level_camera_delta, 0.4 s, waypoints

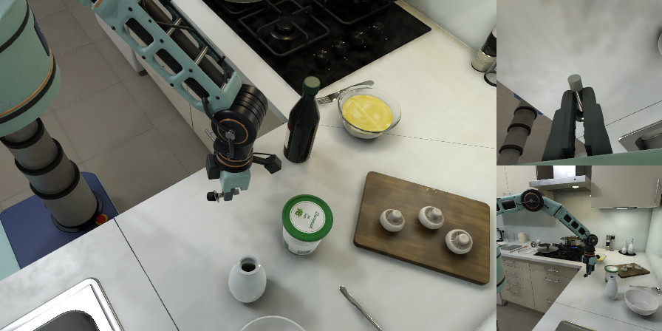R -25 715 394, -11 99 -9, 22 -6 -97, 8. Camera 794, 2 83 55, 100 -3 0

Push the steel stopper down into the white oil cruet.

R513448455502471440492
